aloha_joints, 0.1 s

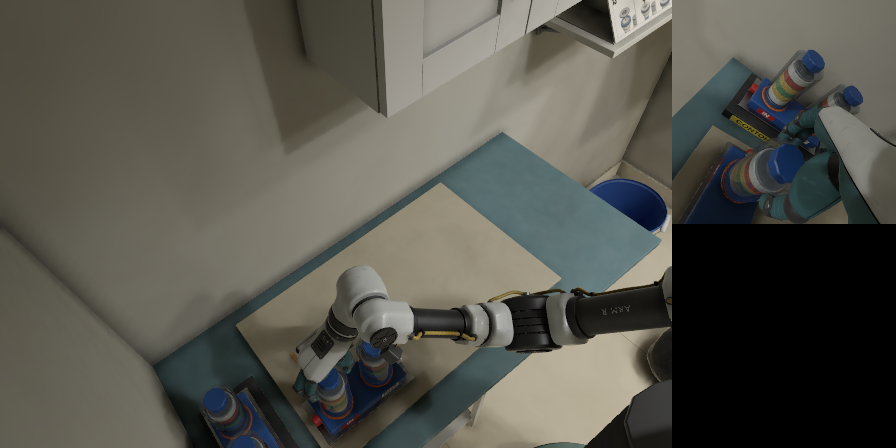R joints 32 23 90 35 -88 -18, 568 -332 1029, -1 0 -100, 93 37 -1, 60, tips 16 10 124, 24 85 125, 6 85 125, -10 40 61, -21 40 55. Torso joints 446. Base. Camera 524 27 1965, -4 -60 -80, -97 21 -12
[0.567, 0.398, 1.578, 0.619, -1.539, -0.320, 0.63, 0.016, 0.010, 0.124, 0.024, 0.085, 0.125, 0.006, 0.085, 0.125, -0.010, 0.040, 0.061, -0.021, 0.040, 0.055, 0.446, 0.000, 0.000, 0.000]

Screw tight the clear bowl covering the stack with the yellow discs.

[0.525, 0.273, 1.641, 0.216, -1.523, 0.085, 0.47, 0.017, 0.025, 0.123, 0.023, 0.076, 0.125, 0.006, 0.075, 0.123, -0.010, 0.041, 0.058, -0.021, 0.040, 0.054, 0.446, 0.000, 0.000, 0.000]
